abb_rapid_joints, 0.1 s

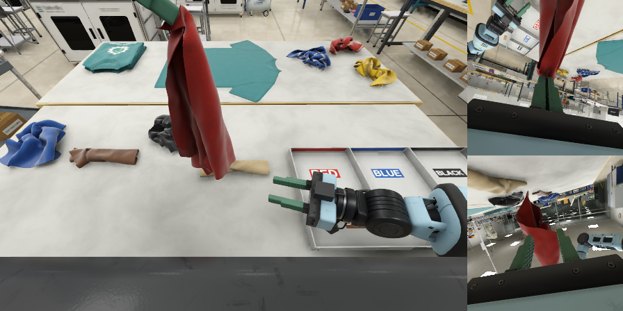R joints 87 70 -104 135 65 9 -7, 359 -99 978, 33 93 -18, -94 34 0, 40. L joints 116 42 -50 112 105 -79 14, 433 82 1298, 28 -71 -65, 91 41 -6, 2. Torso joints 454. Base. Head 0 52. Camera 160 0 1362, 62 0 -79, 0 -100 0
T_ROB_R: MoveAbsJ [87.3,70.0,-103.9,134.9,64.8,8.5,-7.0], vmax, fine, tool0;
T_ROB_R: g_MoveTo 39.9;
T_ROB_L: MoveAbsJ [116.3,41.7,-49.9,112.2,105.0,-79.1,14.0], vmax, fine, tool0;
T_ROB_L: g_MoveTo 2.1;
Set_torso [453.7];
Set_base [0.0,0.0,0.0];
Set_head [0.0,52.0];

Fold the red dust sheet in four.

T_ROB_R: MoveAbsJ [87.4,70.0,-104.0,134.9,64.7,8.6,-6.9], vmax, fine, tool0;
T_ROB_L: MoveAbsJ [119.7,40.2,-52.6,111.1,103.4,-82.6,21.4], vmax, fine, tool0;
T_ROB_L: g_MoveTo 0.0;
Set_head [-0.1,52.0];
